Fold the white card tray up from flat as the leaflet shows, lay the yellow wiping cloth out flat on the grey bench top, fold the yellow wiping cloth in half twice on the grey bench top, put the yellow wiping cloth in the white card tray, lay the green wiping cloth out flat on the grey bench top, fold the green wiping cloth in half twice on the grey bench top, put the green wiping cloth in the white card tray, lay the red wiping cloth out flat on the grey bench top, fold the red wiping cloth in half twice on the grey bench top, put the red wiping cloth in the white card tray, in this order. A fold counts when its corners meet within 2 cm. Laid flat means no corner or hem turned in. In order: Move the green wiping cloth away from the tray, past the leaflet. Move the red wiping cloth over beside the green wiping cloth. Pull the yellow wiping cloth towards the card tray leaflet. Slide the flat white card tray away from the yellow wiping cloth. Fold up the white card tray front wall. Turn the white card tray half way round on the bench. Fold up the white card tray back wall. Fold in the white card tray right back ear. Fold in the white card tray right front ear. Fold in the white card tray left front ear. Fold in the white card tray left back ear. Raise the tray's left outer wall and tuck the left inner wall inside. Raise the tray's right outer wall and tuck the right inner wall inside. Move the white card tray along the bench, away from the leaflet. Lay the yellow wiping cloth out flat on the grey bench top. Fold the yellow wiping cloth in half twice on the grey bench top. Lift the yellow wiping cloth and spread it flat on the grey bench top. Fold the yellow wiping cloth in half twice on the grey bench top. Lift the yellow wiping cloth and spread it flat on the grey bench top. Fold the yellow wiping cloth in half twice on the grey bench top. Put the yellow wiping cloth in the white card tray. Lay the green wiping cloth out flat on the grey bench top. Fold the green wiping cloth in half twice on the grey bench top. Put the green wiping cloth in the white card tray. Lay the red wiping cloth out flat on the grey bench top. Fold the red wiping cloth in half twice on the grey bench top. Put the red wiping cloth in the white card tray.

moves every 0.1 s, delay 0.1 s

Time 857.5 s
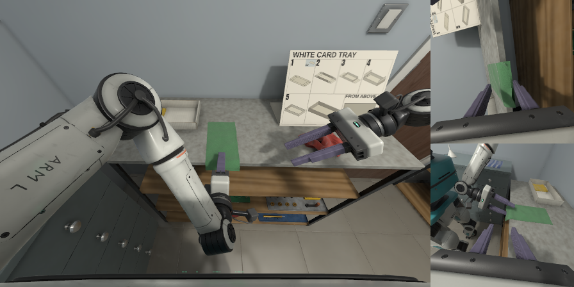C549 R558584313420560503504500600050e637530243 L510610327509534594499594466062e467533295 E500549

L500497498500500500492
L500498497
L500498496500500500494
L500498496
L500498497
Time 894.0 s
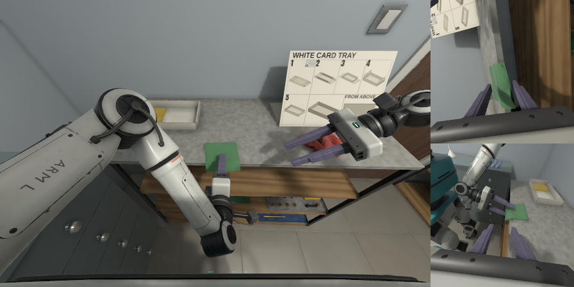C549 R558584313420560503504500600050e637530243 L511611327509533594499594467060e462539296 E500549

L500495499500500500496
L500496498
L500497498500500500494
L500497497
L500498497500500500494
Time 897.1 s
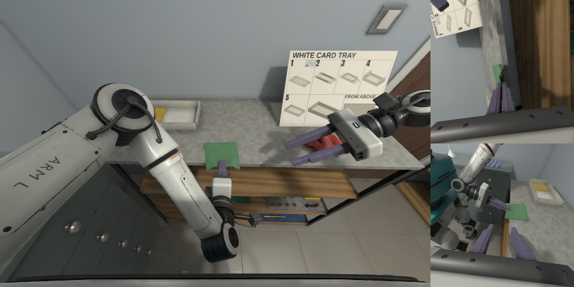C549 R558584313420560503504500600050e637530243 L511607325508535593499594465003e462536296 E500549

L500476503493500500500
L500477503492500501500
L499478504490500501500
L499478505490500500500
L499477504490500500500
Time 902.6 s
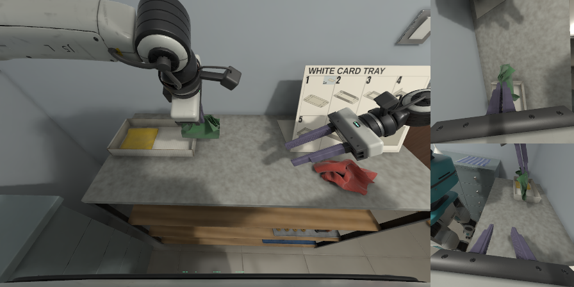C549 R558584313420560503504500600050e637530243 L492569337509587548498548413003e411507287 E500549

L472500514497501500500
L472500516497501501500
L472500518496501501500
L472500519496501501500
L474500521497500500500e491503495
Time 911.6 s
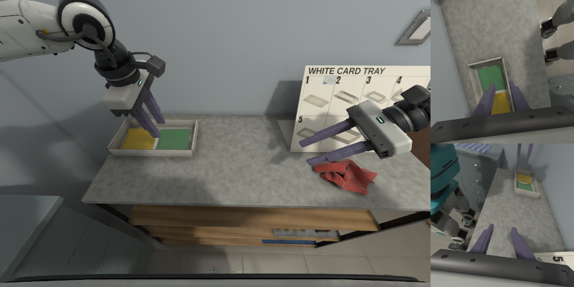C549 R568580311429570508502490599050e639531236 L462576332509598518492519402040e391514276 E500549

R524494496505499492500
R524495496505499491500
R525496496506499491500
R526497496506499491500
R526497496505499491500
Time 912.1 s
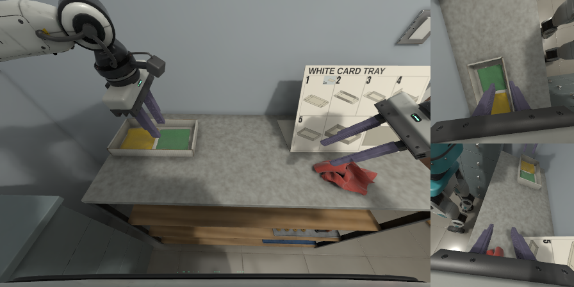C549 R581576309441579516498479598050e640533228 L462576332509598518492519402040e391514276 E500549

R525497495505499492500
R524499495505499492500
R525501495505499491500
R526502494505498492500
R526502493505498493500e499510485
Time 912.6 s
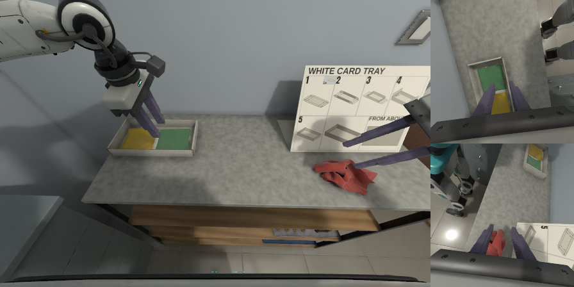C549 R595575306454586523492470595050e640536221 L462576332509598518492519402040e391514276 E500549

R526502493505498493500
R526502494505497493500
R526503493504497493500
R527504493504497493500
R528505492505497493500e496511486
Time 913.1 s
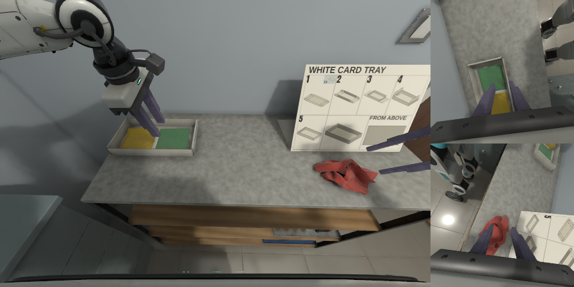C549 R609576302463588529483463591050e639539213 L462576332509598518492519402040e391513276 E500549

R529506493505497493500
R527507493505498493500
R527508493504498493500
R528508494504497493500
R530509494505497493500
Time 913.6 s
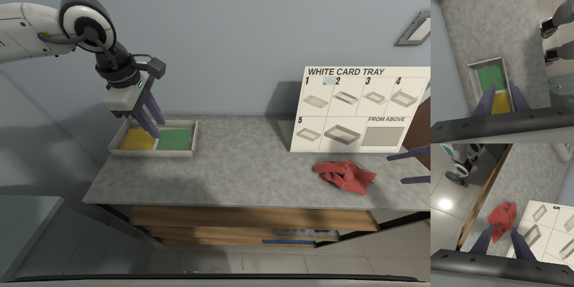C549 R624581298473589536473457586050e637545204 L462577332509598518492519402040e391514276 E500549

R530509493505498493500e495510486
R527508493504498493500
R516505495
R505502498501500498500
hold
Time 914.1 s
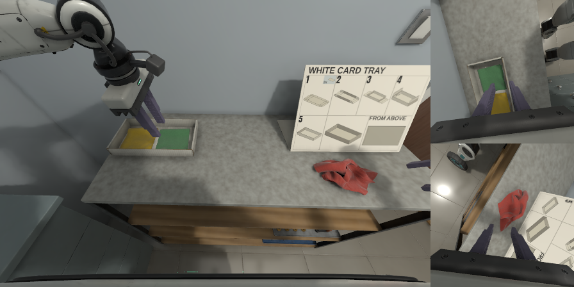C549 R636583295480589541466455582050e635548198 L462576332509598518492519402040e391514276 E500549

R500500501500500500500
hold
R499500500
R499501501499499500490
R499506507496496498500
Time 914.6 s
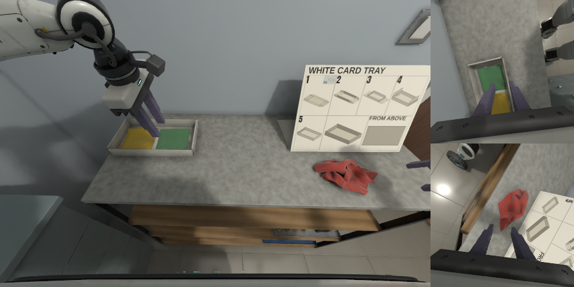C549 R636584295480589541466455582050e635548198 L462576332509598518492519402040e391514276 E500549

R498511514493492495480
R498513517492490494500
R498513516492490494473
R498512515492490494500
R497513513491490495490
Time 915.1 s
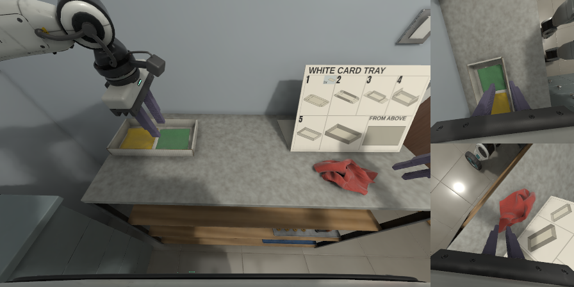C549 R635590303483595526449469580020e639541210 L462576332509598518492519402040e391514276 E500549

R498513511491490495500
R498514509492490494500
R499513508494493494500
R499513508495496495497
R498512508495497496500
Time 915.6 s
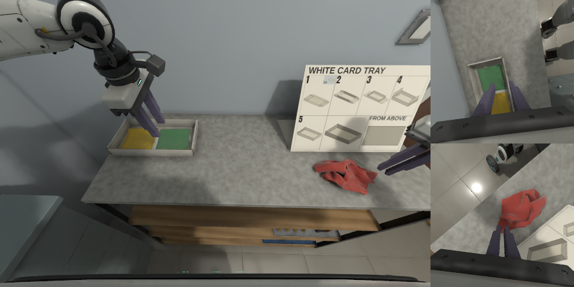C549 R633597309490599509434487574004e640534226 L462576332509598518492519402040e391514276 E500549

R497513507496497496495
R499513505496497496500
R500513503496497496500
R500512502498498497500
R500511500
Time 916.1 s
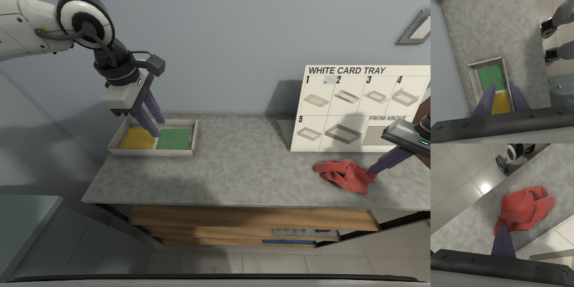C549 R632604312497600500430498571000e639532236 L462576332509598518492519402040e391514276 E500549

R500509500
R500509500
R500509500e499497502
R501508500
hold
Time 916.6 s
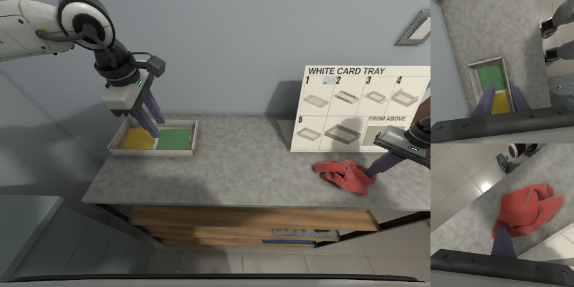C549 R632610312498600501429498571000e639532237 L462577332509598518492519402040e391514276 E500549

hold
hold
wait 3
R503504496500504500500
R506504493500508500500
R508504490499509500500
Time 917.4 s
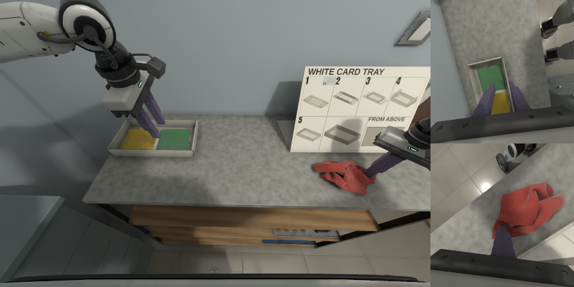C549 R633610312498600501431497572000e639532237 L462577332509598518492519402040e391514276 E500549

R508503489499509500500
R508503489499510500500
R508503490499510500500
R508503489499509500500
R507503489499509500500
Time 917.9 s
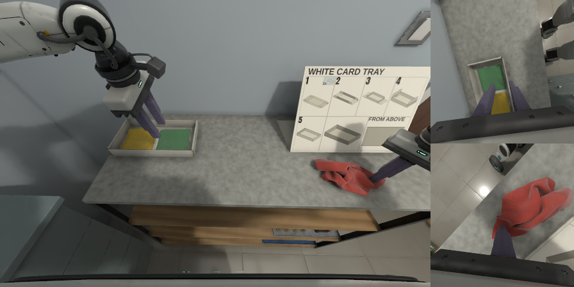C549 R636610307497600501445497583000e640533232 L462577332509598518492519402040e391514276 E500549

R507503489499511500500
R508503489500512500500
R508503488500512499500
R508503487499512500500
R507503486499512500500
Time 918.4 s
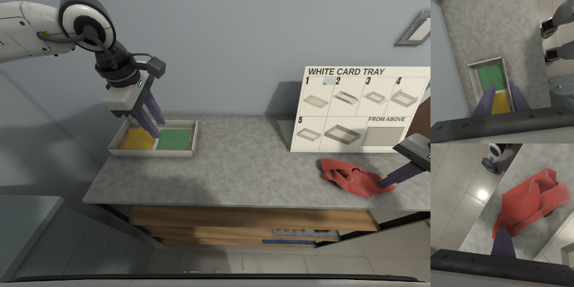C549 R640610302498600502462497592000e640535227 L462577332509598518492519402040e391514276 E500549

R507503486499512500500e500507488
R507503487499511500500
R507504488499511500500
R507504489499511500500
R507504488499510500500
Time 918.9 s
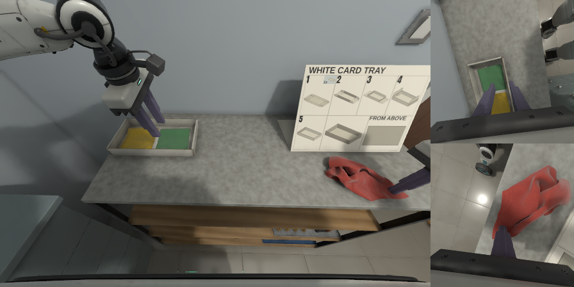C549 R643609297498600502480497598000e640536221 L462576332509598518492519402040e391514276 E500549

R507504487499509500500
R507504486499509500500
R507504486499509500500
R507504487499509500500e498506489
R506504488499509500500
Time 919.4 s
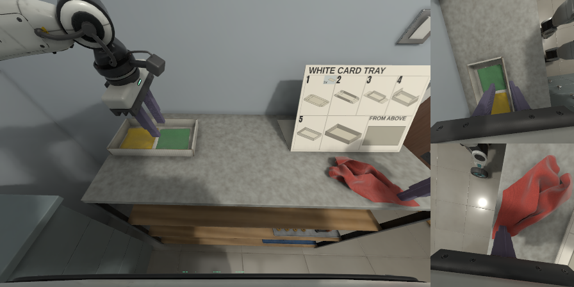C549 R647609291498600503499497600000e640537216 L462576332509598518492519402040e391514276 E500549

R505504490499509500500
R504504492499509500500
R503504494499509500500
R502504496499506500500
R502503497
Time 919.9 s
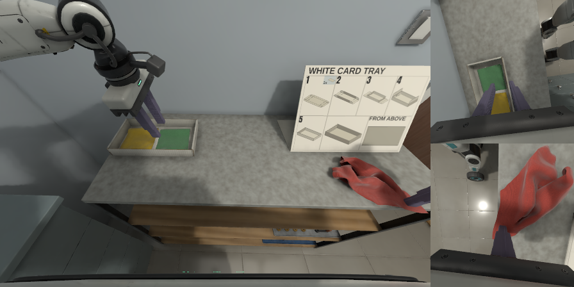C549 R649609288499600503516497599000e639539212 L462576332509598518492519402040e391514276 E500549

R502499497
R502495497
R501489499
R500486500501500500514
R501486500506500499500
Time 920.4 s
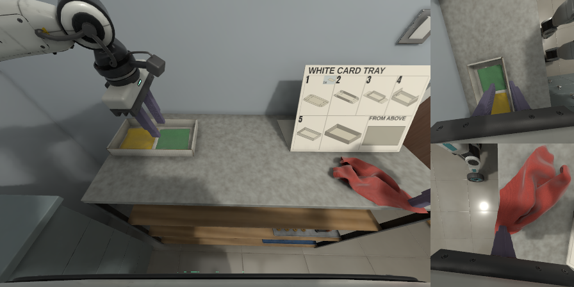C549 R649608286499600502518498598000e639539211 L462576332509598518492519402040e391514276 E500549

R503488499511500498527
R504490495513500497500e490517467
R504491492513500498513
R504492489514500498500
R505492488513500498500
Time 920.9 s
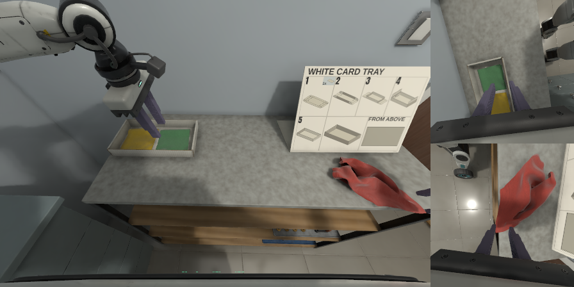C549 R651601284502598521517479596040e635546198 L462577332509598518492519402040e391514276 E500549

R503494492508500499500
R502498498
hold
hold
R500505500505499499507
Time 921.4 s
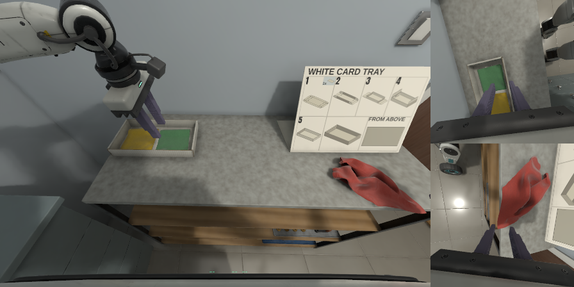C549 R652599281504594533517467593040e630551188 L462577332509598518492519402040e391514276 E500549

R501509501511497498515
R501511501514497498500e480521476
R501510501514497499515
R501511502514496499500
R500511503514496498507
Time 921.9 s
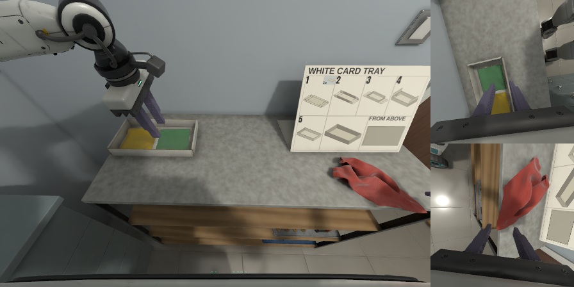C549 R653602281505588547513452587062e623557180 L462576332509598518492519402040e391514276 E500549

R500511502514497498500e479515484
R500511503514497499500e482509485
R500513502511498499500e488502488
R500515501508499499505e492498491
R500514502507500500500e494497494
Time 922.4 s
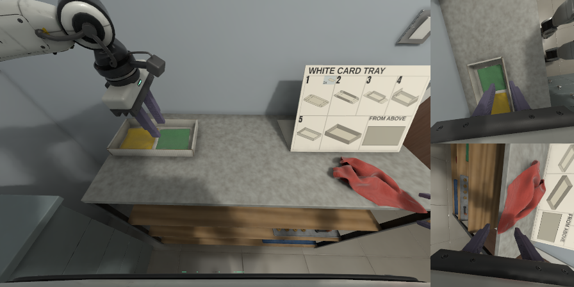C549 R653609281503572570505430572070e613563171 L462576332509598518492519402040e391514276 E500549

R500513501506500500500e496498495
R500512500e499497497
R500510500501500500500e502496499
R501507501e504494500
R500506500
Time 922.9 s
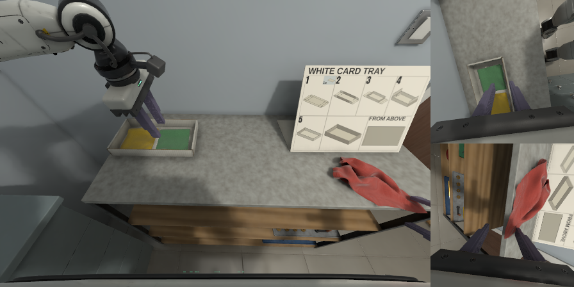C549 R653616282503565576505424565075e612562169 L462576332509598518492519402040e391514276 E500549

R500504500e502495500
hold
R500503498
R500503496e502493497
R500503493e502489496
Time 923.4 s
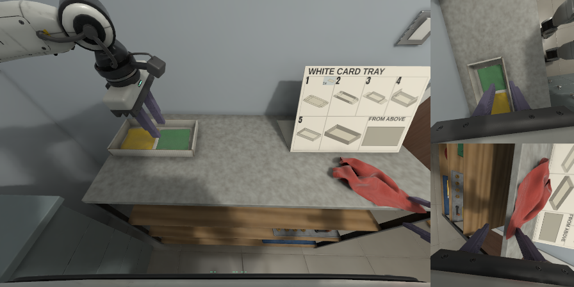C549 R653617282503565576505424564076e613560169 L462577332509598518492519402040e391514276 E500549

R499503491
R499503492e500490496
R500503493
Re502493499
R500503498499500500500
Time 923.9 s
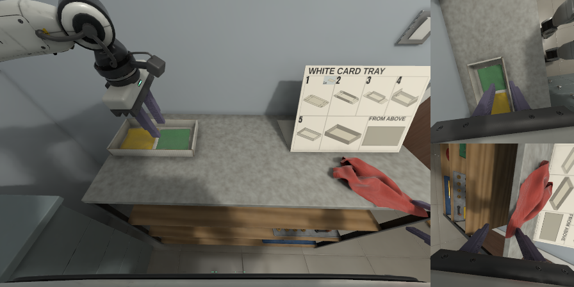C549 R653617279503565576505424564076e613556167 L462576332509598518492519402040e391514276 E500549

R500501500501500500500
R501498501502500500500e499499499
R502494502503500500500e500496499
R502491503504500500500
R502494501e499500498
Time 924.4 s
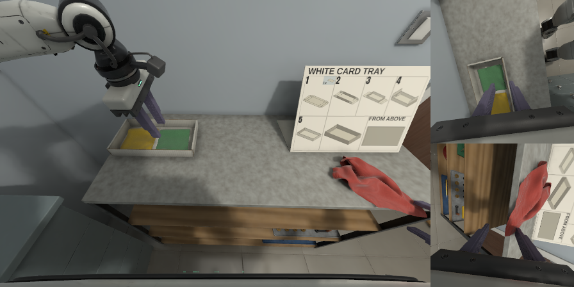C549 R653616279503562578505421562075e612556167 L462577332509598518492519402040e391514276 E500549

hold
R500499501
hold
R500500500501500500497
R499501502503499500500
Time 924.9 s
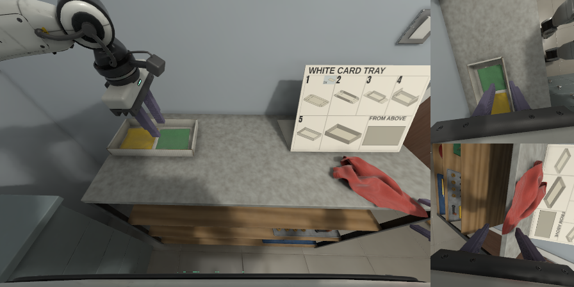C549 R654614279503560580505420560075e612555166 L462576332509598518492519402040e391514276 E500549

R499502505504497500490e498510503
R500501507505496500500
R500500508505497500500
R500499508504499500500
R499497508502499500495
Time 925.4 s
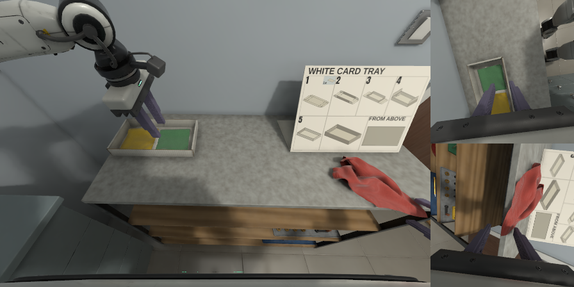C549 R654615282500554584502416554065e611562168 L462577332509598518492519402040e391514276 E500549

R500496508501500500500
R500495507501500500495
R500494503
R500493500501500500495
R500493498
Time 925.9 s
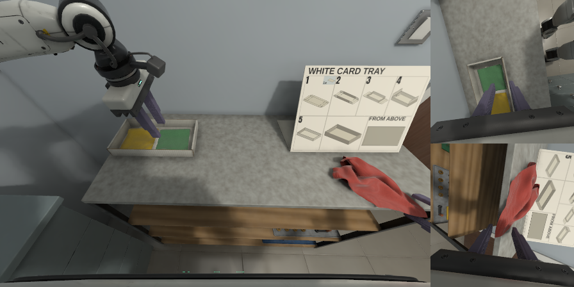C549 R654612285499552586502414552055e612562169 L462577332509598518492519402040e391514276 E500549

R500493498500500500494
R500495498
R500492499501500499493
R500492498
R500490498501500500492
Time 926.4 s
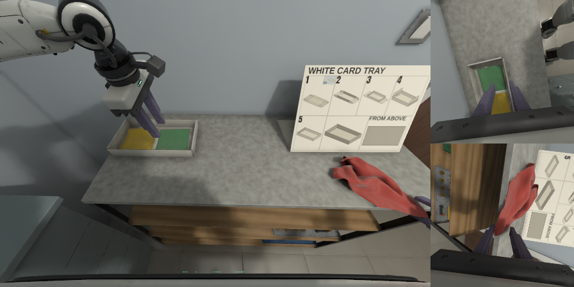C549 R653611284499552585502415552042e611561168 L462576332509598518492519402040e390514276 E500549

R500489497
R500488497502500500492 L498500499500500500500
R500488497
R499498498e500495498
hold
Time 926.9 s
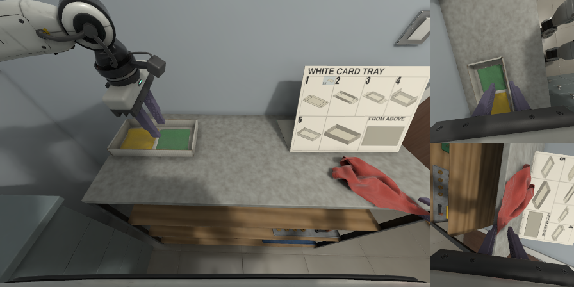C549 R654608283499551586501414551030e611561168 L462576332509598518492519402040e391514277 E500549

hold
hold
hold
R500501500500500500470
R501501500
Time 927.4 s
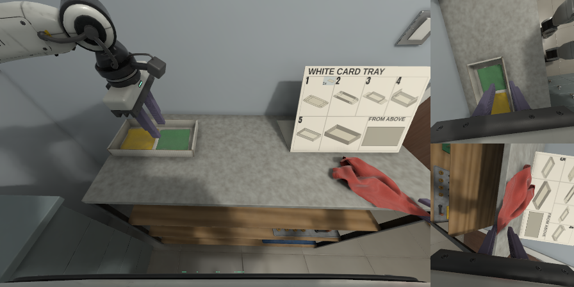C549 R654609283499551586502414551030e611559167 L462577332509598518492519402040e391514276 E500549

hold
hold
hold
hold
hold
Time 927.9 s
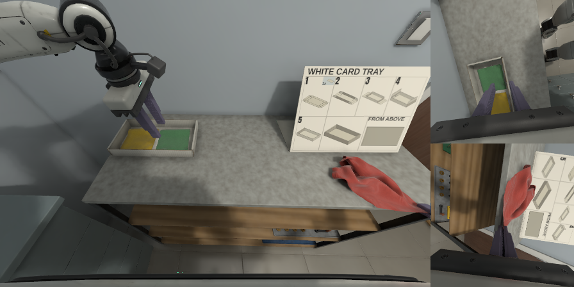C549 R654609283499551586502414551002e611560168 L462577332509598518492519402040e391514277 E500549

hold
R500498500
R500495497500500500500
R500492496499500500500
R500490498498500500500
R499488501497500500500
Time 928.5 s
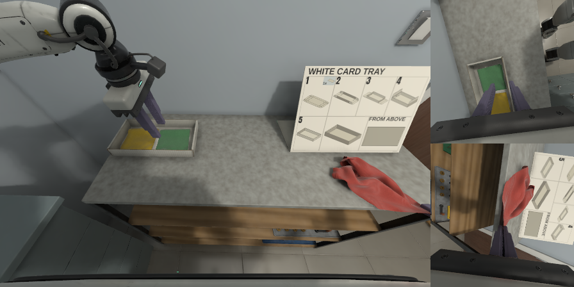C549 R654607281499552585502415552002e611558166 L462577332509598518492519402040e391514276 E500549

R499486502497500500500
R500484503497500500500
R500483503497500500500
R500489502
R500496501
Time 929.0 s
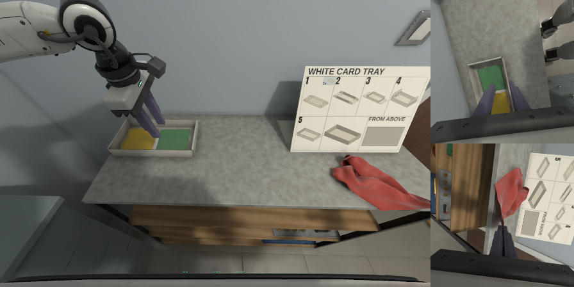C549 R654599282499557582502418557002e615548166 L462577332509598518492519402040e391514276 E500549

hold
hold
R496490503496498500500
R492480507493495499500
R488478509491494499500
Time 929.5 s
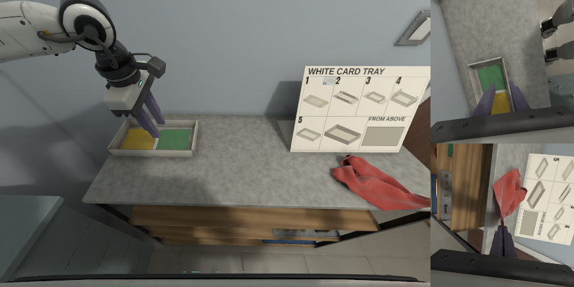C549 R653596283498558581501419558002e616546167 L462577332509598518492519402040e391514276 E500549

R488478510492495499500
R487478510492495499500
R485478509492494499500
R484478509492494500500e511488514
R483479509492494500500
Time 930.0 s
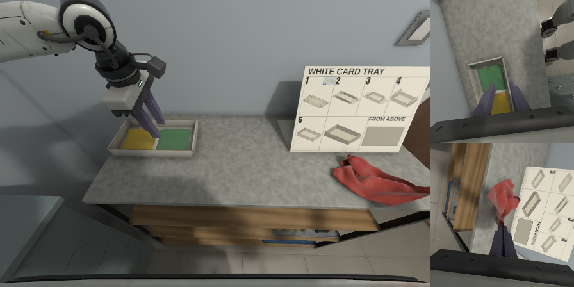C549 R646584288492571570493429571002e623532174 L462577332509598518492519402040e391514276 E500549

R483479509492494499500
R483478509492495499500
R482477510495495500500 L501499500499499497500
R480476511498495500500 L501499500499498494500
R478475511499494499500 L502498499499497493500
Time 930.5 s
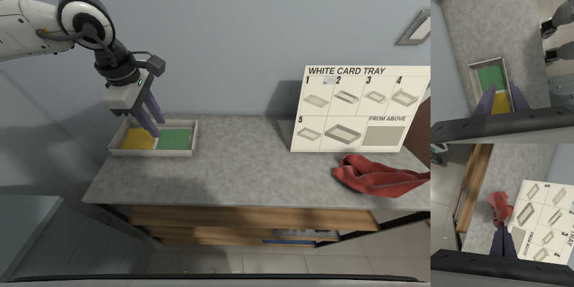C549 R637571294486580558484440578002e629526183 L462576332510598518493518402040e391514276 E500549

R475474511499494499500 L503498498500497493500
R473474512499495499500 L503497499500497493500
R472475512499495499500e510503521 L504496499499497493500
R471475512499495500500 L503495499499497493500
R470475512499495500500 L504495499500498494500
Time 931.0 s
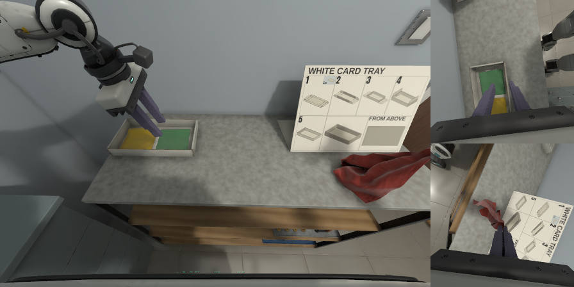C549 R623557300483582555475442578002e634526192 L464574332522596517501518402040e386516273 E500549

R469476511499494499500 L504496498500498494500
R469476511499494499500 L504496498499497493500
R469477511499495500500 L504496499499497493500
R469479511499495500500 L503496499499497493500
R470481510499495499500 L504496499500497493500
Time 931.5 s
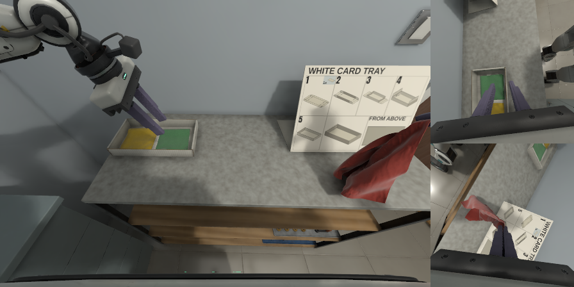C549 R607544306478583551467444576002e639527210 L465572331533593518508516402040e383519270 E500549

R471482510500494498500 L504497499500498493500
R472483511503493496500 L505497499500498492500
R473485512505492493500 L505497499500498492500
R473486512506492491500 L505496499501498492500
R475487511506492491500 L505497499501498492500
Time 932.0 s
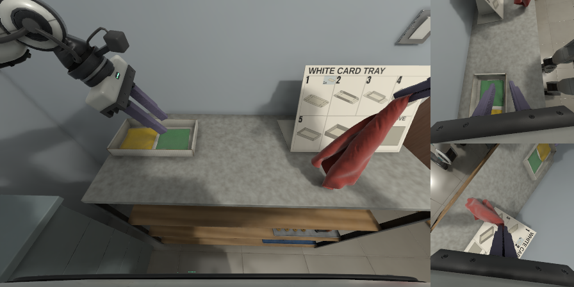C549 R591535311478583551455445570002e639532235 L468569331545587520514515402040e380522266 E500549

R485492506504495494500 L504498499501499495500
R495498502
hold
hold
R500500500
